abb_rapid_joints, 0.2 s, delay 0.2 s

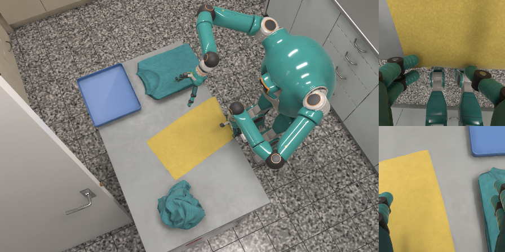R joints 114 60 -71 106 -108 85 -16, 582 -114 260, 61 0 -79, -1 -100 -1, 126, tips 0 -75 146, 12 74 146, -12 74 146. L joints 80 45 -61 118 -103 98 -4, 388 79 18, 0 1 -100, -1 -100 -1, 59, tips 0 39 145, 12 -38 147, -12 -38 147. Torso joints 447. Base. Camera 909 681 1794, -16 -37 -92, -91 42 -1
T_ROB_R: MoveAbsJ [114.2,59.6,-70.9,106.1,-107.8,84.7,-16.1], vmax, fine, tool0;
T_ROB_R: g_MoveTo 126.1;
T_ROB_R: Set_thumb [0.0,-74.9,145.6];
T_ROB_R: Set_index [11.5,74.5,146.4];
T_ROB_R: Set_middle [-11.5,74.0,146.4];
T_ROB_L: MoveAbsJ [80.1,45.1,-60.7,117.8,-102.7,98.2,-4.3], vmax, fine, tool0;
T_ROB_L: g_MoveTo 59.3;
T_ROB_L: Set_thumb [0.0,38.8,145.3];
T_ROB_L: Set_index [11.5,-37.5,146.8];
T_ROB_L: Set_middle [-11.5,-37.8,146.7];
Set_torso [447.0];
Set_base [0.0,0.0,0.0];

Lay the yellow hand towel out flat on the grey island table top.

T_ROB_R: Set_thumb [0.0,-75.6,145.6];
T_ROB_R: Set_index [11.5,74.3,146.4];
T_ROB_R: Set_middle [-11.5,74.4,146.5];
T_ROB_L: MoveAbsJ [79.9,45.1,-60.7,117.8,-102.7,97.9,-4.4], vmax, fine, tool0;
T_ROB_L: g_MoveTo 59.9;
T_ROB_L: Set_thumb [0.0,38.9,145.3];
T_ROB_L: Set_index [11.5,-38.4,147.4];
T_ROB_L: Set_middle [-11.5,-38.0,147.0];
Set_base [-0.1,0.0,0.0];
